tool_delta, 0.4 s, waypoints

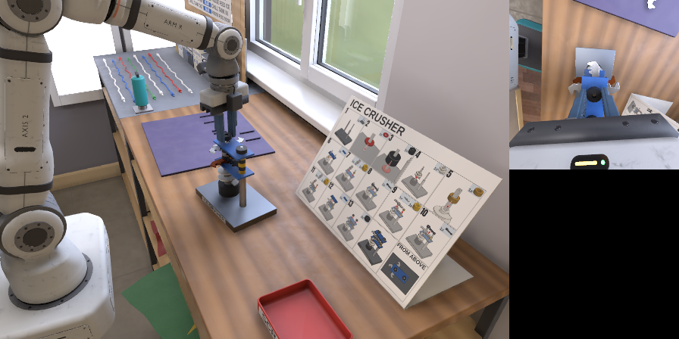R -70 445 852, 0 100 0, 72 0 69, 25. Camera 643, 0 54 84, 100 0 0

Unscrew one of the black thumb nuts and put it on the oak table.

R500500498499499411475
